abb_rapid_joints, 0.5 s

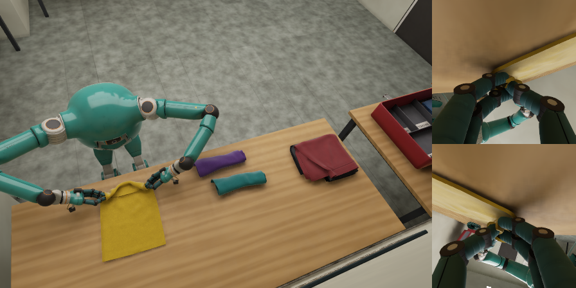R joints 123 96 -99 125 150 -33 173, 446 -109 831, 4 83 -55, -91 -19 -36, 0, tips 0 -14 145, 12 0 145, -12 1 147. L joints 100 92 -71 117 146 -46 173, 458 120 829, -6 -83 -55, 89 -30 35, 0, tips 0 10 144, 12 -2 146, -12 8 143. Torso joints 282. Base. Camera 1097 113 2130, -48 27 -83, 37 92 8
T_ROB_R: MoveAbsJ [123.5,96.0,-99.2,125.4,150.1,-32.5,173.0], vmax, fine, tool0;
T_ROB_R: g_MoveTo 0.0;
T_ROB_R: Set_thumb [0.0,-14.1,144.9];
T_ROB_R: Set_index [11.5,-0.1,144.6];
T_ROB_R: Set_middle [-11.5,0.7,147.0];
T_ROB_L: MoveAbsJ [99.9,92.1,-71.0,116.9,146.4,-46.1,173.2], vmax, fine, tool0;
T_ROB_L: g_MoveTo 0.0;
T_ROB_L: Set_thumb [0.0,9.6,144.3];
T_ROB_L: Set_index [11.5,-1.6,145.9];
T_ROB_L: Set_middle [-11.5,7.5,142.6];
Set_torso [281.9];
Set_base [0.0,0.0,0.0];

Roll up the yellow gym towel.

T_ROB_R: MoveAbsJ [132.0,95.6,-108.3,125.4,152.0,-31.7,172.9], vmax, fine, tool0;
T_ROB_R: Set_thumb [0.0,-2.2,140.1];
T_ROB_R: Set_index [11.5,-5.9,141.4];
T_ROB_R: Set_middle [-11.5,-10.5,141.0];
T_ROB_L: MoveAbsJ [107.9,92.7,-79.9,117.0,148.4,-45.2,173.3], vmax, fine, tool0;
T_ROB_L: Set_thumb [0.0,-15.7,129.3];
T_ROB_L: Set_index [11.5,19.7,133.9];
T_ROB_L: Set_middle [-11.5,20.6,134.5];
Set_torso [280.1];
